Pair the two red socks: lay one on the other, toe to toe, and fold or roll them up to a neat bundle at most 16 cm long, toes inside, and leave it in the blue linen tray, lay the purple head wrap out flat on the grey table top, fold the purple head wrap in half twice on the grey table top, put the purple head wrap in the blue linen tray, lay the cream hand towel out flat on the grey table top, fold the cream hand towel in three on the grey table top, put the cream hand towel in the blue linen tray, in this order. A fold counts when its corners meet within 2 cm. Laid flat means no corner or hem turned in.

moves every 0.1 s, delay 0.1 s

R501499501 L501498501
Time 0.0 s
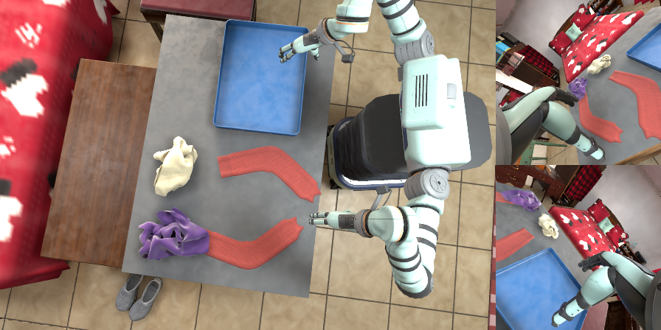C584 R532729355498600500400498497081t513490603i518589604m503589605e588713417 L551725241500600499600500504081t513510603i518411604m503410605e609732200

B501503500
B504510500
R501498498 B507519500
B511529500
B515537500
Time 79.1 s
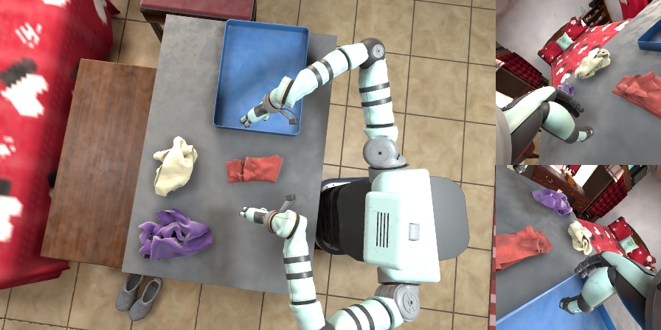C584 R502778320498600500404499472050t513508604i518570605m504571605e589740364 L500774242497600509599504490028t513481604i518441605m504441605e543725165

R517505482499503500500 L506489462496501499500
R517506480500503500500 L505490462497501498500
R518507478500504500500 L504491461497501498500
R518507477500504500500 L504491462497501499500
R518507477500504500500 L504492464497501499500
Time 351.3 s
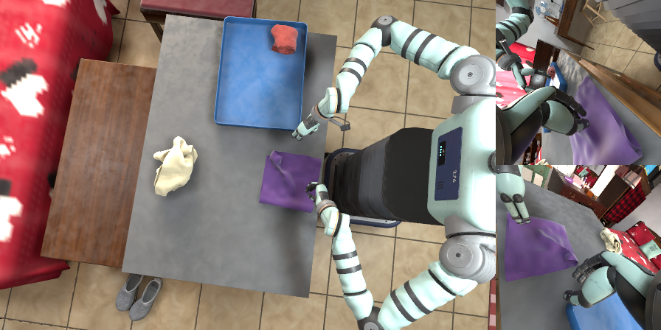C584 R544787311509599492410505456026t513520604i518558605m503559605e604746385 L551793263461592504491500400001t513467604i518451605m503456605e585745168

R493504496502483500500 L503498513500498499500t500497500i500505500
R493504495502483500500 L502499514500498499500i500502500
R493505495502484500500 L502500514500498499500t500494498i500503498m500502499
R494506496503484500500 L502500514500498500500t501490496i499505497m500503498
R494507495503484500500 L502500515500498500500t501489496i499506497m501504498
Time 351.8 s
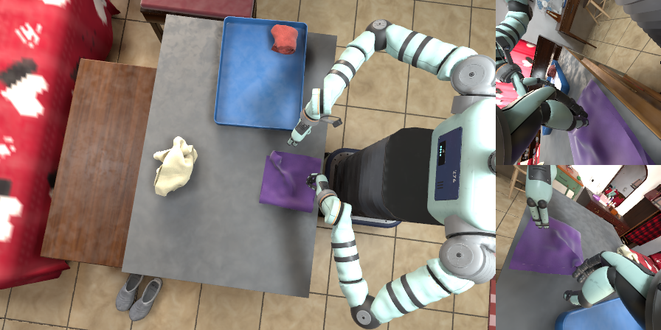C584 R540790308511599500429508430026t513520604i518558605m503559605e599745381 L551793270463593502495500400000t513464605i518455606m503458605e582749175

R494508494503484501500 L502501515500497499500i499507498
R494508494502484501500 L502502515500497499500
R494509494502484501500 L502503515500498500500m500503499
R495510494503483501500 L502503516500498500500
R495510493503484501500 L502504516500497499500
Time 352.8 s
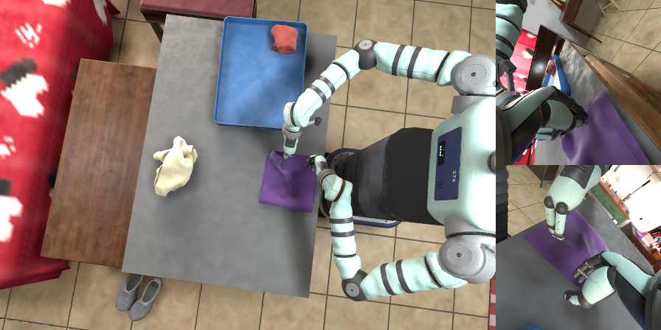C584 R533801302503599514479515403026t513520604i518558605m503559605e589747366 L552798286465594499504500400000t513462604i518456606m503459605e579759191

L501498501500500500500
R501499500500500501500
R501499500
hold
hold
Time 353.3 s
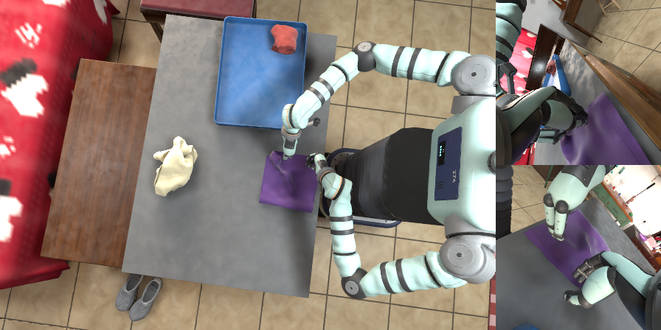C584 R532802301502599515482515403026t513520604i518558605m503559605e589748365 L552798287465594499504500400000t513462604i518456606m503459605e579759192

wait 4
R501502500
R501505500
R501506500500499500500
R501506500
hold
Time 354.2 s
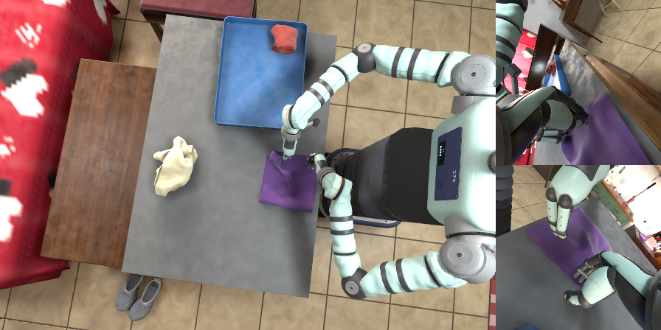C584 R532804301502599515482515403026t513520604i518558605m503559605e589749364 L552798287465594499504500400000t513462604i518456606m503459605e579759192

hold
hold
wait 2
R501499500
R501500500
hold
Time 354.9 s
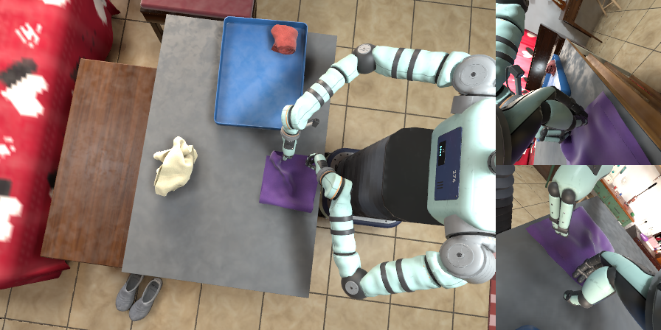C584 R532806301502599515483515403026t513520604i518558605m503559605e589749364 L552798287465594499504500400000t513462604i518456606m503459605e579759192

R502500500
R502500500
R501500500
R501500500
hold
L501499500
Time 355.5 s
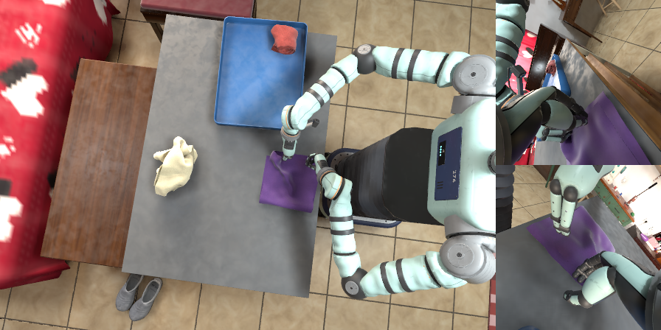C584 R532806301502599515483515403026t513520604i518558605m503559605e589750364 L552798287465594499504500400000t513462604i518456606m503459605e579759192

Ri500501500
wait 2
R500499501
R499500501
R498500500
R497500501
R497500501
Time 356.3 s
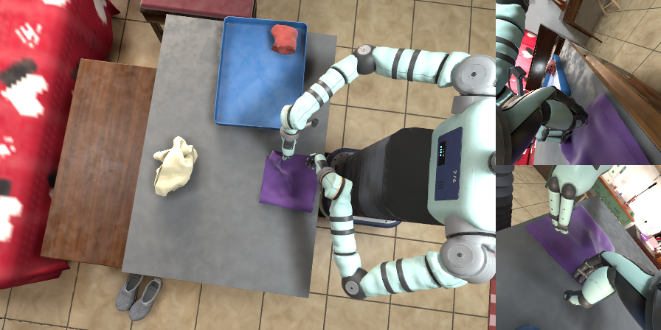C584 R531806301502599515483515403025t513520604i518558605m503559605e589750363 L552798287465594499504500400000t513462604i518456606m503459605e579759192

R498499501
R498499501i500502501
R497500501
hold
R499500501501500500500
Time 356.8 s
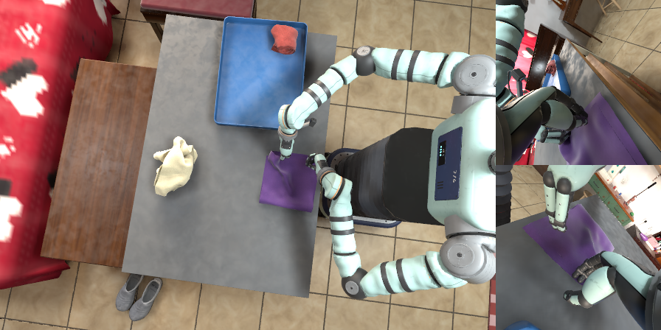C584 R530806302503599514483515403025t513520604i518557605m503559605e589749362 L552798287465594499504500400000t513462604i518456606m503459605e579759192

Ri500503500
R500500500
Ri500504500
Ri500504501
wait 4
Ri500504501
hold
hold
hold
Ri500505501
hold
hold
hold
R501500500
hold
hold
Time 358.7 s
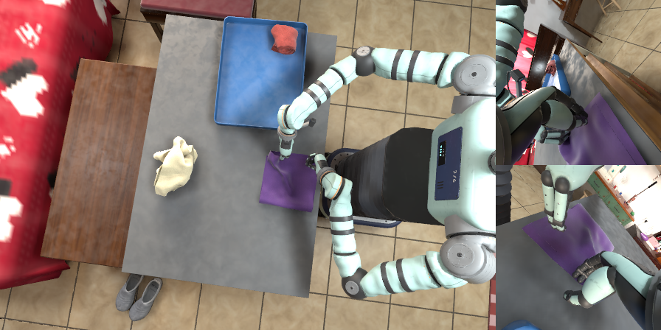C584 R530806302503599515483515403026t513520604i518559605m504559605e588749362 L552798287465594499504500400000t513462604i518456606m503459605e579759192

hold
hold
Ri501505500
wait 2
R501499500
hold
R501500500i500503501
Ri500502501
hold
Ri500502501
Ri500501501
hold
Ri499501500
R501500501
hold
L501502501
Ri500501500 L500506501
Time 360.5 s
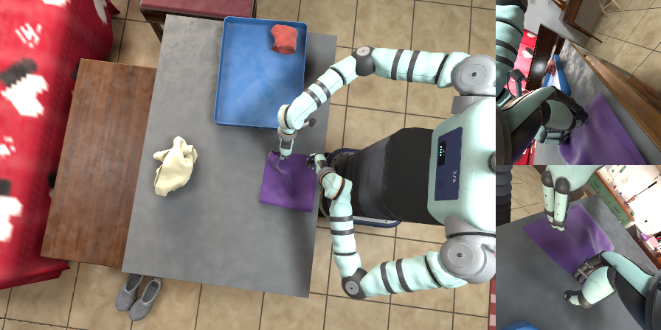C584 R530806302503599515483515403026t513520604i517559606m504559605e588749362 L552798287465594499504500400000t513462604i518456606m503459605e579759192

L499508502
L499508502
L500505501499500500500
hold
Ri501500500
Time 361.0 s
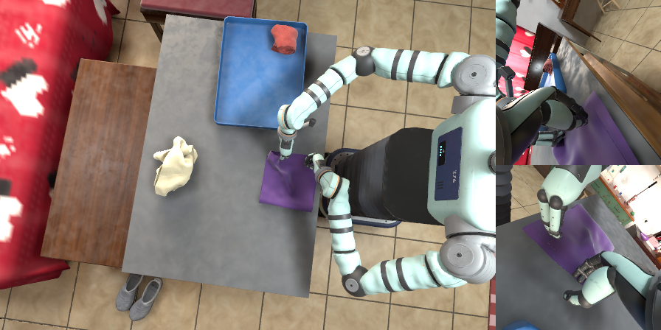C584 R530806302503599515483515403026t513520604i517559605m504559605e588749362 L551802288465594498504499400000t513462604i518456606m503459605e580760193

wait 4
Ri500499500 L501499500
L501500500
R501500500
Ri499500500 L500500500
hold
Lt501491496i499507497m500504498
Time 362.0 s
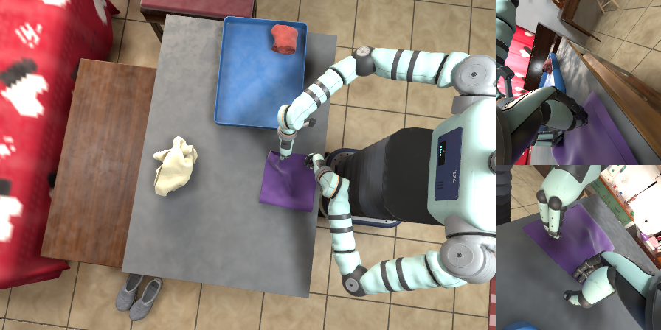C584 R530806302503599515483515403025t513520604i518558605m504559605e588749362 L551803288465594498504499400000t513462604i518456606m503459605e580761193

Ri500501501 L501499500
hold
Lm501503499
Ri500502500
hold
L502499501
L503500501
L504500501
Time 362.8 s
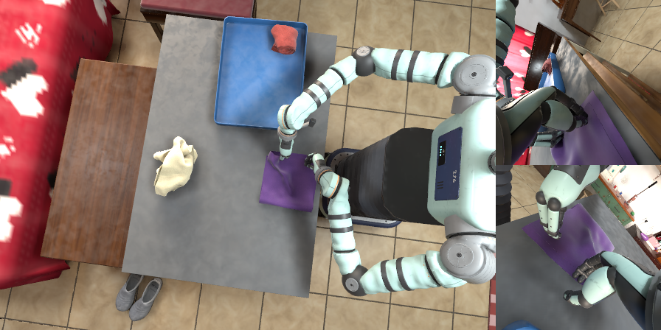C584 R530806302503599515483515403025t513520604i518558605m504559605e588749362 L552803288465594498504499400000t513462604i518456605m504460605e580761193

Ri500503501 L504500502
L504500502
L504500501
L504500501
L503500501
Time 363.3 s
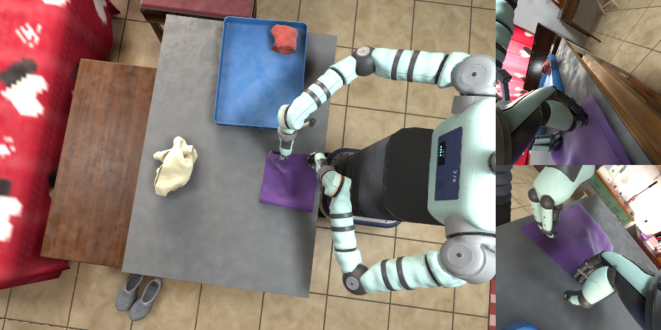C584 R530806302503599515483515403026t513520604i518558605m504559605e588749362 L553803289465594498504499400000t513463604i518456605m504460605e581762194

L503501501
L504501501
hold
Ri501503500
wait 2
Ri500503500
